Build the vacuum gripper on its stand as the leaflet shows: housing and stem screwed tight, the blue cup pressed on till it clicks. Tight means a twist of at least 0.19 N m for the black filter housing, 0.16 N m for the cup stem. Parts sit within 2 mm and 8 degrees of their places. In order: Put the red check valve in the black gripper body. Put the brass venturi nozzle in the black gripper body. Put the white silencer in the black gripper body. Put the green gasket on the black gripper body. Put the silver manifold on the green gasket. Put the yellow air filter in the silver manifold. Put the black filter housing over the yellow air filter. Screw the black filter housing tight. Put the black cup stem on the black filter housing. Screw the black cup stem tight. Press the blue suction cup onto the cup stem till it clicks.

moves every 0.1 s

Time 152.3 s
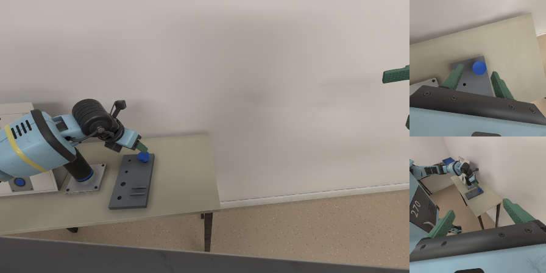C546 R571542318414541531533496594110e641546232 L439625364514591538594499466064e374578289 E504546

L508522503503479499500
L504516502502486500500
L501509501502492500500
L500504500
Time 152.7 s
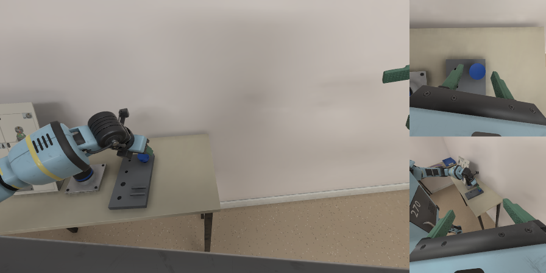C546 R571542318414541531533496594110e641546232 L440631365508590543599499484064e378583289 E504546

L500501499500499500500
L500500500
hold
hold
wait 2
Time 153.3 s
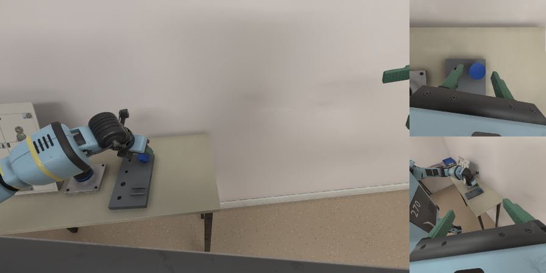C546 R571542318414541531533496594110e641546232 L440631365507590543599499484064e378583289 E504546

L500504500
L500509500
L501513499
L501513500
